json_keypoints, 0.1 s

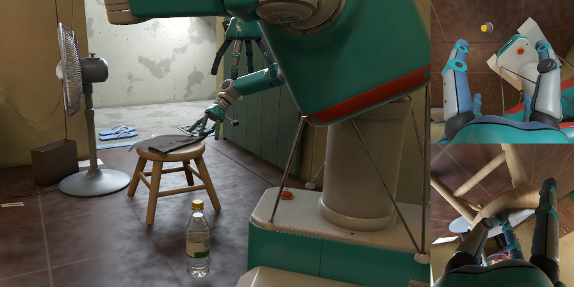R 573 -476 263, 34 59 -73, 37 63 68, 0, tips 0 -5 125, 81 0 120, 0 5 127, -77 0 121. L 290 -12 562, 0 0 -100, 0 -100 0, 126, tips 0 73 123, 73 0 123, 0 -73 123, -73 0 123. Camera 29 930 670, 32 -91 -28, -94 -33 1
{"right": {"points": [532.4, -546.6, 350.8, 569.3, -482.3, 255.9, 576.7, -469.6, 269.5], "thumb": [0.0, -5.0, 125.5], "index": [81.5, 0.0, 119.8], "middle": [0.0, 4.9, 127.3], "ring": [-76.5, 0.0, 121.2]}, "left": {"points": [289.9, -12.2, 681.8, 289.5, -85.2, 561.8, 289.5, 60.9, 561.8], "thumb": [0.0, 72.7, 123.1], "index": [72.8, 0.0, 123.1], "middle": [0.0, -72.8, 123.1], "ring": [-72.8, 0.0, 123.1]}}

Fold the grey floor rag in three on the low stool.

{"right": {"points": [531.2, -548.3, 353.1, 566.3, -487.2, 254.8, 577.4, -468.0, 275.3], "thumb": [0.0, -14.1, 123.4], "index": [93.8, 0.0, 111.1], "middle": [0.0, 15.4, 124.2], "ring": [-91.9, 0.0, 112.0]}}
